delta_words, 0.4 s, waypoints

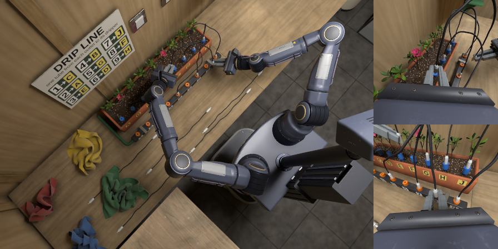R 148 1199 580, -81 53 26, 30 -2 96, 11. L -75 1129 522, 28 51 81, 95 0 -32, 11. Base. Camera 1307, 0 98 21, 100 0 0

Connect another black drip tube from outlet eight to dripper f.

R left 29 down 30 away 11 cw 2 tipleft 3 close 11 L right 10 down 35 away 23 tipaway 1 close 11
